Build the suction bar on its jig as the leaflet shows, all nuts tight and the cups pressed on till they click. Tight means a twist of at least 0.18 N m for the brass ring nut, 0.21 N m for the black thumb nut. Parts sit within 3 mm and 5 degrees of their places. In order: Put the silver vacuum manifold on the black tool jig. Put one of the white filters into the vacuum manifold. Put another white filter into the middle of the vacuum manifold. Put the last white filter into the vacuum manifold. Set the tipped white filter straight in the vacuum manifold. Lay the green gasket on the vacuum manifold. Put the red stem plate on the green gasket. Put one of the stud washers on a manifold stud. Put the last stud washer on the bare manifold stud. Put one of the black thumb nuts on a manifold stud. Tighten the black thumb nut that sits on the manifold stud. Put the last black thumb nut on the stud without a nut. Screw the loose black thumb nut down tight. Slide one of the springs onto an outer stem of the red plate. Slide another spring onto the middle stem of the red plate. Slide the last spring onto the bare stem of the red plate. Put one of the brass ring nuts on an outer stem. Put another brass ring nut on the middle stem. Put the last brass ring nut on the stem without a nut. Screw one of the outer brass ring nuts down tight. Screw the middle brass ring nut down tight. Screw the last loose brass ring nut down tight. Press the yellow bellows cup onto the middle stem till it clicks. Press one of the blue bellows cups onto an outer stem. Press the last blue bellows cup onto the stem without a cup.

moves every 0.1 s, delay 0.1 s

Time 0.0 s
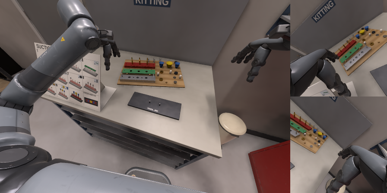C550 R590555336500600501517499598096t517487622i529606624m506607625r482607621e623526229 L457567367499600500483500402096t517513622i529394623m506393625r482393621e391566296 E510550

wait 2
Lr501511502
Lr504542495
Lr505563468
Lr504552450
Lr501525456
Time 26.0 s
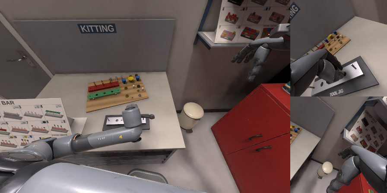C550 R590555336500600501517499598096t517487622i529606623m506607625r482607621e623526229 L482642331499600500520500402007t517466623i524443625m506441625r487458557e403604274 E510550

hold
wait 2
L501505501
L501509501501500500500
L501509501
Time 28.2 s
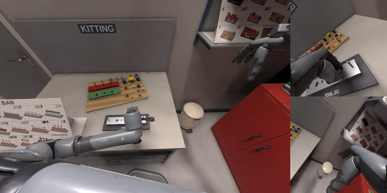C550 R590555336500600501517499598096t517487622i529606623m506607625r482607621e623526230 L483648332499600501520501402007t517466623i524444625m506441625r487458557e404605273 E510550

Lt500501500i500498500m500499500r500501500
Lt500502500i500498500m500498500
Lt500503500i500497500m500497500
Lt500507500i501492500m500494500r500500502
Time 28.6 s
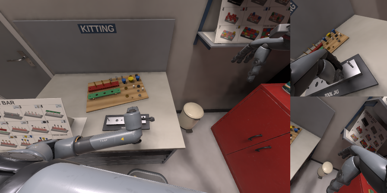C550 R590555336500600501517499598096t517487622i529606623m506607625r482607621e623526230 L483648332499600501520501402009t517466623i524442625m506439625r487458557e404605273 E510550

Lt501510501i501488500m500492500r500501505
Lt501511501i501488500m500492500r500502506
Lt500510501i501491500m500494500r500501506
L500504499t500509501i500496500m500499500r500500505
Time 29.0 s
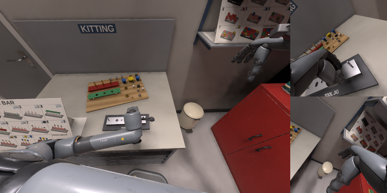C550 R590555336500600501517499598096t517487622i529606623m506607625r482607621e623526230 L483648332499600501520501402025t517472623i526431624m506431625r487460562e404605273 E510550

Lt499504501i500501500m500502500r500500504
Lt500499500i500501500m500501500
Lt500494499i500503499m500502499r500500499
Lt501490498i500504499m500503498r500500497
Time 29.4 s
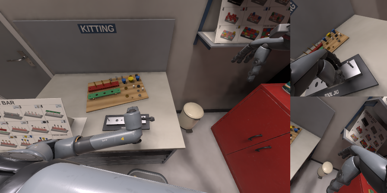C550 R590555336500600501517499598096t517487622i529606623m506607625r482607621e623526230 L483648332499600501520501402026t517473623i526430624m506431624r487460567e404605273 E510550

L499502500t501488497i500505499m500505498
L499492501t502481495i499508499m500507498r500500497
L500480502499500500500t499509502i500499501m500498502r500500503
L501477506499498500500t499514503e504497510
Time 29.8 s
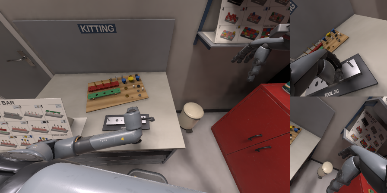C550 R590555336500600501517499598096t517487622i529606623m506607625r482607621e623526229 L483647332499600500520501402010t518462620i525435623m506435623r487460563e404605273 E510550

L501481513500496500500t498518504m500497502
L503484527500494500500t499507501
L504485540500493500500t500501500
L505488547500494501500t500498499m500500499
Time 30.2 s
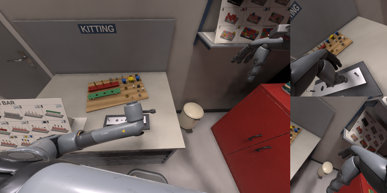C550 R590555336500600501517499598096t517487622i529606623m506607625r482607621e623526230 L483639338500600500525500403028t516477624i525432624m506432625r487460567e408605279 E510550

L505492551500496500500t500498500e520493529
L505495551500497500500e518490529
L505497551501497500500e520490527
L504499551501497500500e521489525
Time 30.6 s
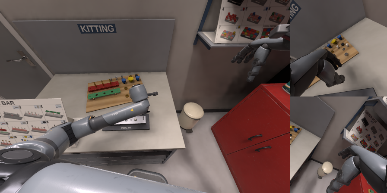C550 R590555336500600501517499598096t517487622i529606623m506607625r482607621e622526229 L486635362499600499533499406026t517475624i525432624m506432624r487460567e419601293 E510550

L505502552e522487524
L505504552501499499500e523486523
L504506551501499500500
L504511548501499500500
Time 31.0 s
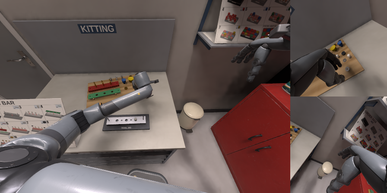C550 R590555336500600501517499598096t517487622i529606623m506607625r482607621e623526229 L487635382499600499536499407026t517474624i525432624m506432624r487460567e427597301 E510550

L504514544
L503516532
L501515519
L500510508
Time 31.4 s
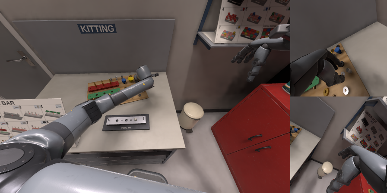C550 R590555336500600501517499598096t517487622i529606623m506607625r482607621e622526229 L489641400499600499537499407026t517474624i525432624m506432624r487460567e439592309 E510550

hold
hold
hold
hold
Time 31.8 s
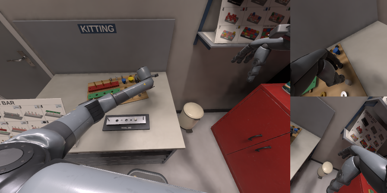C550 R590555336500600501517499598096t517487622i529606623m506607625r482607621e623526229 L489643403499600500536500407026t517474624i525432624m506432624r487460567e441591309 E510550

L500500493
L499500485501499500500
L498500482
L499500483
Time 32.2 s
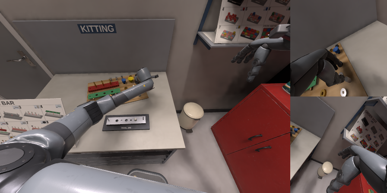C550 R590555336499600501517499598096t517487622i529606623m506607625r482607621e622526229 L489643399499600500537501407026t517474624i525432624m506432624r487460567e438593307 E510550

L500500490
hold
L500500500
hold
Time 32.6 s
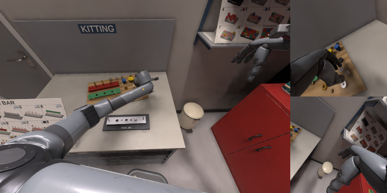C550 R590555336500600501517499598096t517487622i529606623m506607625r482607621e623526229 L489643395499600501537501407026t517474624i525432624m506432624r487460567e436595305 E510550

hold
hold
hold
L507504501e504497503
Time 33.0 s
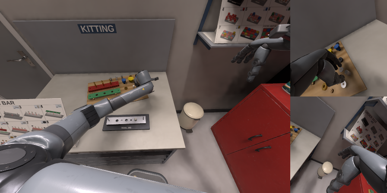C550 R590555336500600501517499598096t517487622i529606623m506607625r482607621e623526229 L489643395499600501537501407026t517474624i525432624m506432624r487460567e436595305 E510550

L513509502
L510511502
L504512500
L500511500
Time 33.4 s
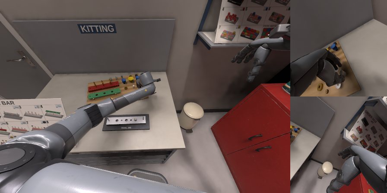C550 R590555336500600501517499598096t517487622i529606623m506607625r482607621e622526229 L492647396499600500537501407026t517474624i525432624m506432624r487460567e439595306 E510550

L499511499
L499507499
hold
L500500500
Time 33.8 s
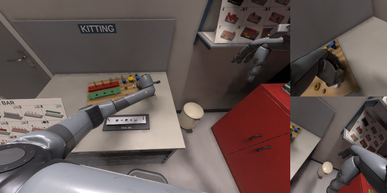C550 R590555336500600501517499598096t517487622i529606623m506607625r482607621e623526229 L492651395499600501537501407026t517474624i525432624m506432624r487460567e440596306 E510550

Lt500497500i500502500m500502500
Lt500495500i500504500m500504500
L500500500t500495500i500504500
Lt500495500i500504500m500504500
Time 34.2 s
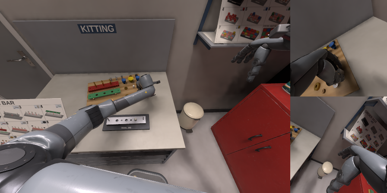C550 R590555336500600501517499598096t517487622i529606623m506607625r482607621e623526229 L492651396499600501537501407020t517471624i525435625m506434624r487460567e440596306 E510550

Lt500495500i500505500m500504500
Lt500495500m500504500
Lt500495500i500505500m500504500
Lt500499500i500505500m500504500
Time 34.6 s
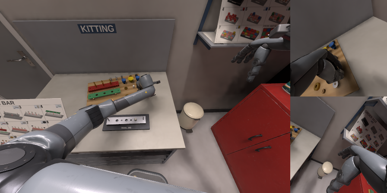C550 R590555336500600501517499598096t517487622i529606623m506607625r482607621e622526229 L492651396499600501537501407010t517466624i525439625m506439624r487460567e440596306 E510550

Lt500497499i500501500m500501500
Lt501492498i500502499m500501499r500500498
Lt501488496i500503498m500503498r500500497
Li500504498
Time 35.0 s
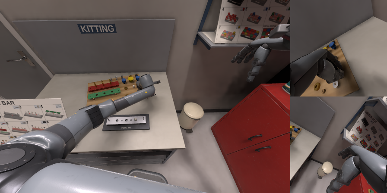C550 R590555336500600501517499598096t517487622i529606623m506607625r482607621e623526229 L492651396499600501537501407008t517464624i525440625m506439624r487460565e440596306 E510550

Lt501489497i500506498m500506498r500500497
Lr500500497
Lr500500497
Lr500500497
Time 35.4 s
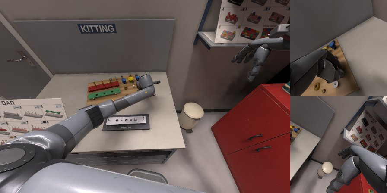C550 R590555336500600501517499598096t517487622i529606623m506607625r482607621e623526229 L492651396499600501537501407007t517464624i525440624m506440625r487460562e440596306 E510550

hold
L500499500r500499497
L500496500
L500492500
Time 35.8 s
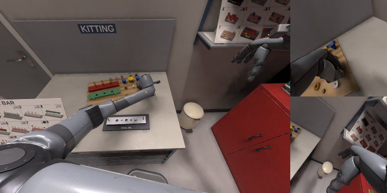C550 R590555336500600501517499598096t517487622i529606623m506607625r482607621e623526229 L492650395499600501537501407007t517464624i525440625m506440625r487459559e440596306 E510550

L500488500r500499498
L500486499
L497487493
L493490485
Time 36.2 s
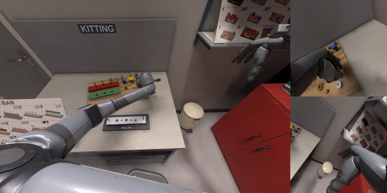C550 R590555336500600501517499598096t517487622i529606623m506607625r482607621e622526229 L492645395499600501537501407007t517464624i525440625m506440625r487458557e439595306 E510550

L489491474499500500500
L486489464e470509484
L484490458e467510480
L483492456e469510477
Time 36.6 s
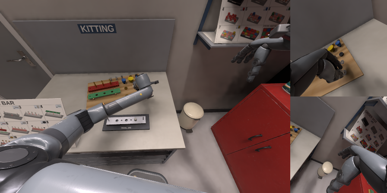C550 R590555336499600501517499598096t517487622i529606623m506607625r482607621e622526229 L487641382499600500537501407007t517464624i525440624m506440625r487458556e429598301 E510550

L482494455e470509475
L482496454e471508473
L483498454e473507472
L482499454e474505471
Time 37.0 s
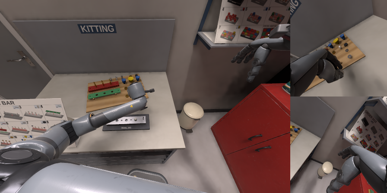C550 R590555336499600501517499598096t517487622i529606623m506607625r482607621e622526229 L480639362499600501537501407007t517464624i525440624m506440625r487458556e416602290 E510550

L482501454e474502470
L482502454e474500469
L483504456e476499470
L485506460e479498471
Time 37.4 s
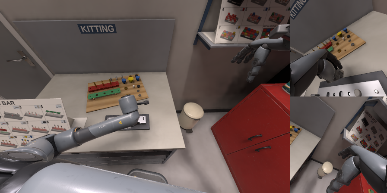C550 R590555336499600501517499598096t517487622i529606623m506607625r482607621e623526229 L472639343499600500537500407007t517464624i525440624m506440625r487458556e404603277 E510550

L488506469e484496477
L492505479
L496504489
hold
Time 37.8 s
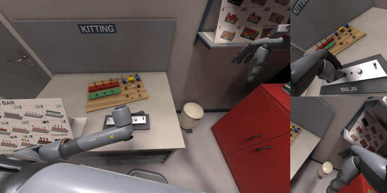C550 R590555336500600501517499598096t517487622i529606623m506607625r482607621e623526230 L468641331499600500537500407007t517464624i525440624m506440625r487458556e397602267 E510550

hold
hold
hold
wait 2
L501505500501501500500
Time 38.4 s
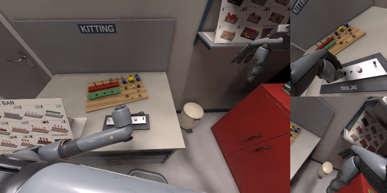C550 R590555336500600501517499598096t517487622i529606623m506607625r482607621e623526229 L468641330499600500537500407007t517464624i525440624m506440625r487458556e397602266 E510550

L501509500
L500509500
L500506500
L500503500
